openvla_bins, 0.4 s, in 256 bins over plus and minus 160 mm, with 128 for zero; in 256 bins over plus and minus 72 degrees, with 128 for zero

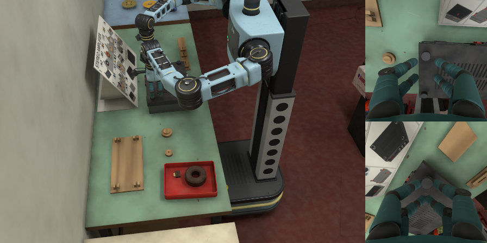R -149 -285 1778, 9 72 69, 72 -52 45, 18, tips 18 -16 131, 19 19 131, -19 4 130, -19 -7 131. L -118 -138 1617, 4 68 73, -14 -72 68, 32, tips 19 24 131, 19 -24 131, -19 -23 131, -19 24 131. Base. Camera 2030, -4 -68 -73

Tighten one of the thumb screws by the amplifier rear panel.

128 130 129 128 128 128 8 128 128 128 128 128 128 128 128 128 128 128 128 128 128 128 128 128 128 72 128 128 128 128 128 128 128 128 128 128 128 128 128 128 128
